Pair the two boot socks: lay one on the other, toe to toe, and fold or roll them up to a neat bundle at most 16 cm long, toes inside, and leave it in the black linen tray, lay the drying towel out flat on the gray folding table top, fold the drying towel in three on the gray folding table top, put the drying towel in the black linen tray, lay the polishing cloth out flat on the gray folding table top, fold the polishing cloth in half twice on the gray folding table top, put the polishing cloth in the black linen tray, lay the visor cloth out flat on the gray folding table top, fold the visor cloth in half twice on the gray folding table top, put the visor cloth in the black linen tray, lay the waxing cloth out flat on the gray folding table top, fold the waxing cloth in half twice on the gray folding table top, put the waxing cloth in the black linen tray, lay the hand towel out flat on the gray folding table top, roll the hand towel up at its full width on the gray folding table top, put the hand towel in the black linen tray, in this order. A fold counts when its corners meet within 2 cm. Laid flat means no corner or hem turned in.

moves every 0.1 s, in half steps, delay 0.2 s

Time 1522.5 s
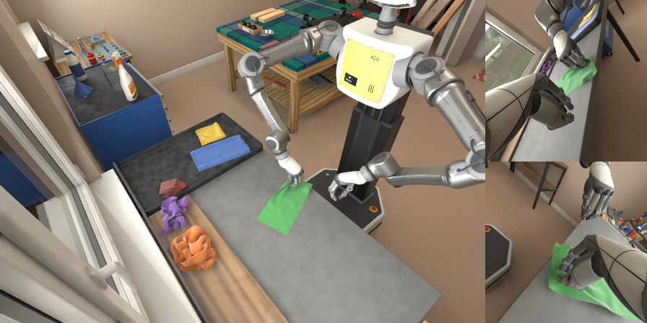C547 R542764465497600499570501429003t517540635i525562636m507558636r489558632e498649535 L584748430476594477596519477006t517461634i525439636m506438635r489438631e663653381

Rt501508499i500492498r500497500
Rt501506498i500497499m500497498
Rt501511497i499496499m499495498
Rt502515495i498494498m499493497
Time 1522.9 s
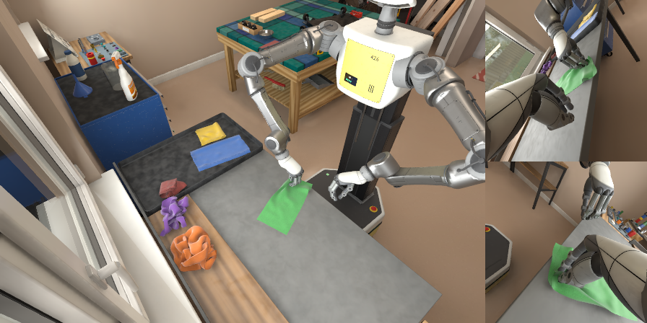C547 R542764465497600499570501429000t517541636i525556636m507555637r489552631e498649535 L584748430476594477596519477006t517461634i525439636m506438635r489438631e663653381

Rt502516495
Rt502515495
Rt502520493i498492496m500492496
Rt503522492i498490496
Rt503523492
Rt503522492
Rt503522492i497491496
R502502504t503522492
Rt503522492
R502500504t503522492 L499498504500498503500t500503500i500497500m500497500r500497500
Rt503522492 L499500509503494507500t499506500i500493500m500494500r500494500
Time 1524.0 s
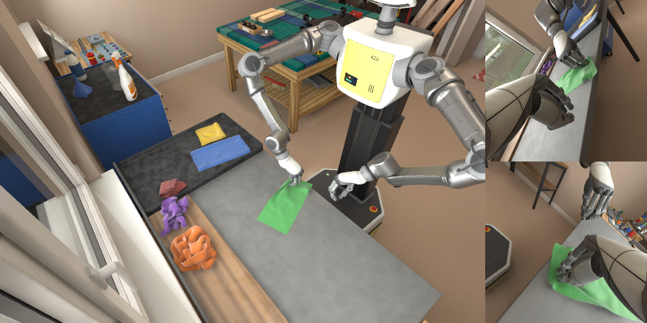C547 R542764465497600499570501429000t517542636i526554635m508555637r489551631e498649535 L584748431476594477596519477006t517461634i525439636m506438635r489438631e663653381

R502498504t503522492 L499502516505488511500t498509500i500490500m500491500r500491500
R502496504t503522492 L498504523507484517500t498511500i500489500m500489500r500489500
R500492503t503522492 L497506529508480523500t498511500i500489500m500489500r500489500
R500490503t503522492m498491496 L495508531508478523500m500492500r500492500
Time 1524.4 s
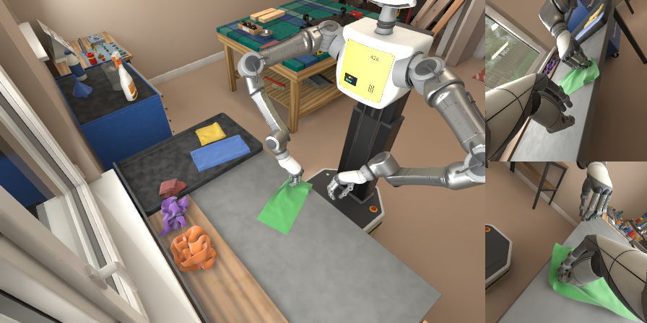C547 R542764465497600499570501429000t517543635i526555635m508555637r489551631e498649535 L584748432472594478595525484020t516467634i525431636m506431635r489431631e664657381

R500490503t503522492 L494510533508478523500
R500490503t503522492 L494514533508478523500e494570523
R499490504t503522492 L494514533508480523500
R499490504500502500500t503522492 L493514534507480522500
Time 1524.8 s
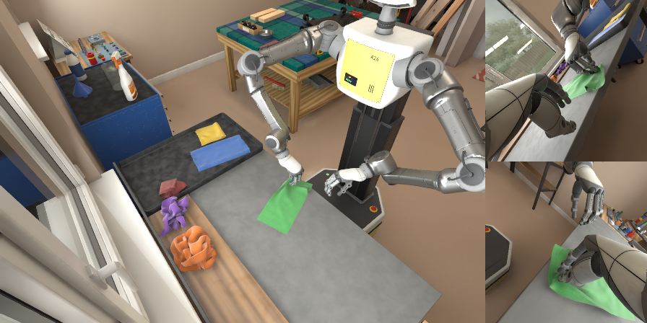C547 R542762465497600499570501429000t517543635i526555635m506555637r489551631e498648536 L582750438460589479591541501038t514476634i525422636m507422635r489421631e666670385

R499490504t503522492 L494514537501478523500
R498488506500504500500t503522492 L494514537498478523500
R496486509500504500500t503522492 L494514540496478524500e484586550
R493484510500504500500t503522492 L493516541494478523500
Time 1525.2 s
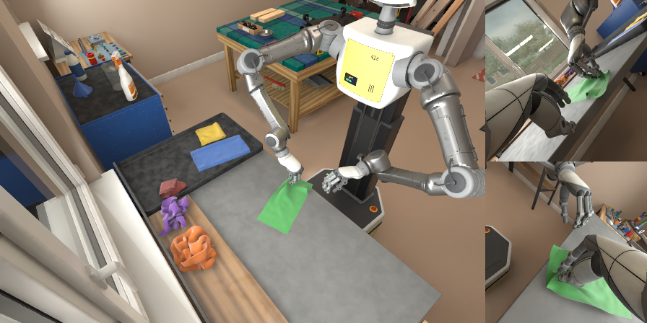C547 R541760465497600499569501428000t517543635i526555636m506555637r489551631e498647536 L580753445449583475582555516039t514477634i525422636m507421635r489421631e665686392

R490484510500504500500t503522492 L492518543494478523500
R490482515500506500500t503522492 L493518544494478523500
R486482517500506500500t503522492 L495520545494478523500
R483480517498504499500t503522492 L493522544494478523500
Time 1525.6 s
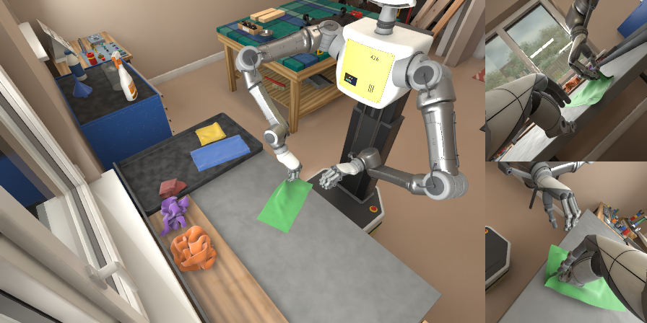C547 R540757467497600499567501426000t517543635i526555636m506555637r489551631e496645540 L578757453441572463568568526039t514477634i525422636m507421635r489421631e662704403

R482480519498504499500t503522492 L493522544494478523500
R482482519500506500500t503522492 L493524544494478523500e494564591
R483482517t503522492 L495522543495480521500e504558591
R488486514500502500500t503522492 L496518534496484517500
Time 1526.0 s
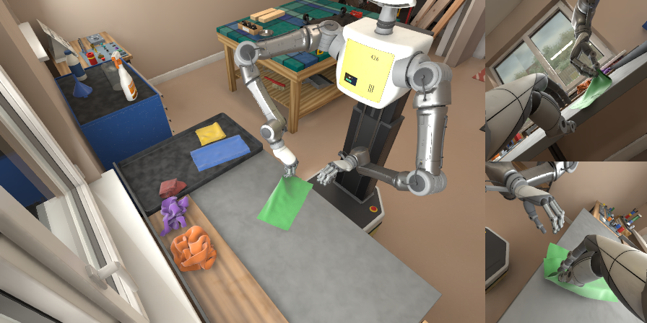C547 R536753471498600499564501423000t517543636i526555636m506555637r489551631e494642546 L576761462437560451551580532039t514477634i525422636m507421635r489421631e660720420

R493490510500502500500t503522492 L497512522498490510500e502526550
R497496505t503522492
Rt503522492
Rt503522492
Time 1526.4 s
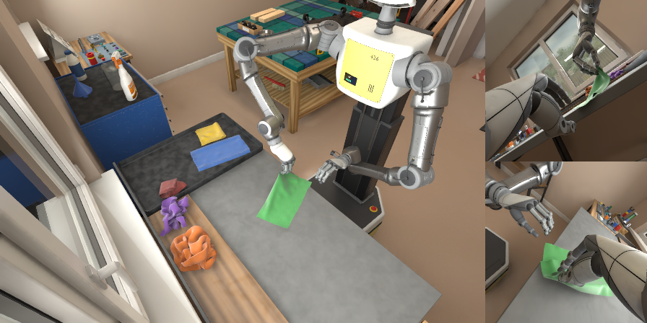C547 R533751473498600499562501422000t517543636i526555636m506555637r489551631e493640549 L575765468436551442538586534039t514477634i525422636m507421635r489421631e660729436

Rt503522492
R503498502t503522492
Rt503522492 L500500503t501497500i500503500m500501500r500501500
Rt503522492 L495500507500496500500t501496500i500505500m500505500r500505500
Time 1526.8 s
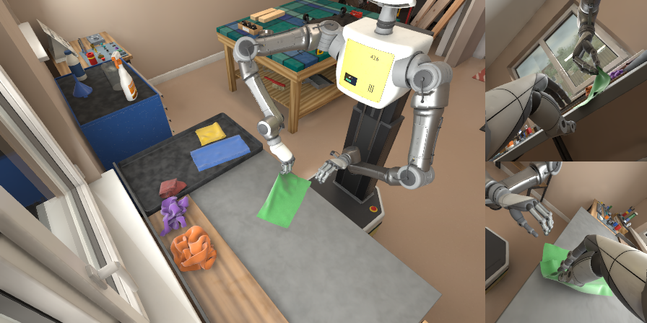C547 R533751473498600499562501422000t517543636i526555636m506555637r489551631e493639549 L575765467436552443538586534039t514477634i525422636m507421635r489421631e661729436

Rt503522492 L488500514499492502500t501491499i499505499m500502500e501514533
Rt503522492 L481502521499488502500t500499500i500502500r500501500e504522554
Rt503522492 L477502523499484502500t500499500i500501500m500501500r500501500e500526566
Rt503522492 L473504520498484503500t500502500m500502500e490522566
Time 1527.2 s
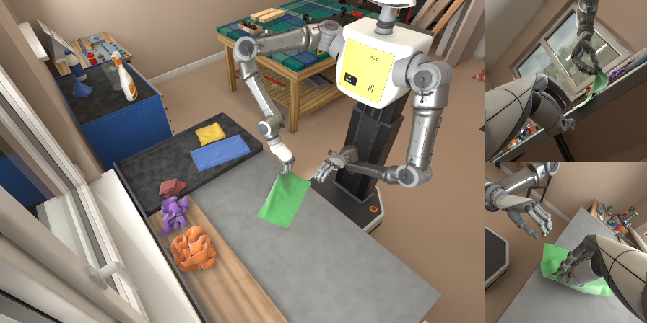C547 R533751473498600499562501422000t517543636i526555636m506555637r489551631e493639549 L573765469439551440537586536029t515471634i525427635m506424635r489425631e660731440

Rt503522492 L474504516498484503500
Rt503522492 L475504507499482502500e483514556
Rt503522492 L479502502499482502500i500499500
Rt503522492 L481500496499486502500e490508539
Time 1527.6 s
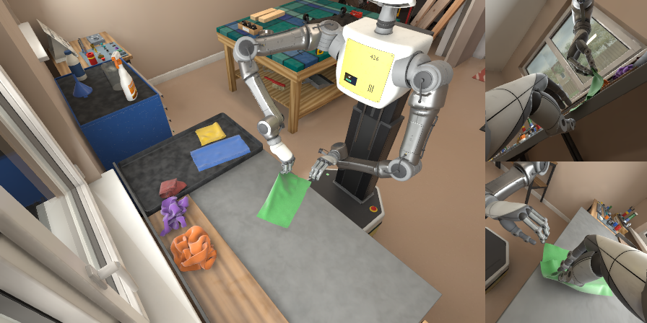C547 R533751473498600499562501422000t517543636i526555636m506555637r489551631e493639549 L567766473445549432530587539029t515472634i525427636m506426635r489425631e658736453

Rt503522492 L482500490500492500500
Rt503522492 L483502483500494500500
Rt503522492 L482500480500492500500
Rt503522492 L487498481
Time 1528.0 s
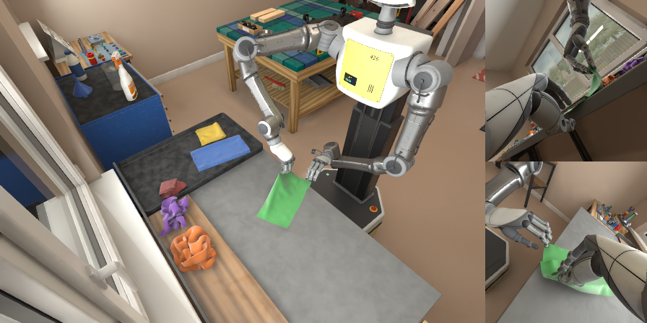C547 R533751473498600499562501422000t517543636i526555636m506555637r489551631e493639549 L563766471452549427527587541030t515472634i525426636m506426635r489426631e656737462

Rt503522492 L492498484500496500500
Rt503522492 L497498490
Rt503522492 L500498497
Rt503522492
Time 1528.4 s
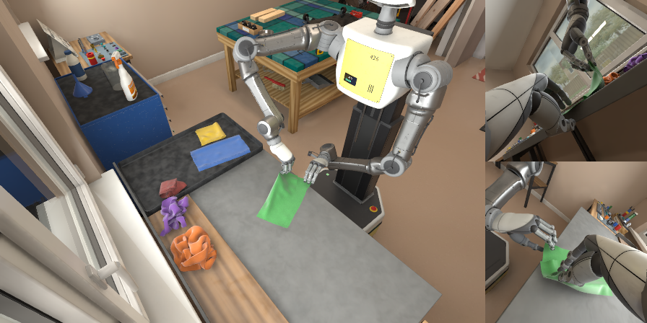C547 R533751473498600499562501422000t517543636i526555636m506555637r489551631e493639549 L560767467455549425525587542030t515472634i525426636m506426635r489426631e653737462

Rt503522492
Rt503522492
Rt503522492
Rt503522492
Rt503522492
Rt503522492
Rt503522492 L503498500
Rt503522492
Rt503522492 L503500500
Rt503522492
Rt503522492
Rt503522492 L504496498t500498500i500504500m500503500r500503500
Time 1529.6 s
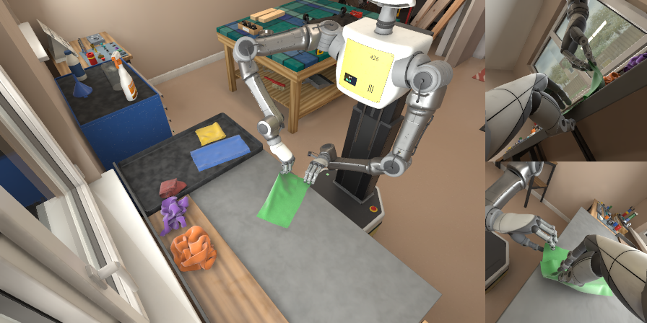C547 R533751473498600499562501422000t517543636i526555636m506555637r489551631e493639549 L560767467455548425525587542030t515472634i525426636m506426635r489426631e653737462

Rt503522492 L505494493500498500500t501496500i500506500m500505500r500505500
Rt503522492 L504492491m500505500r500505500
Rt503522492 L505492493t501497500i500506500m500505500r500505500
Rt503522492 L503492495t500497501i500506500m500505500r500505500
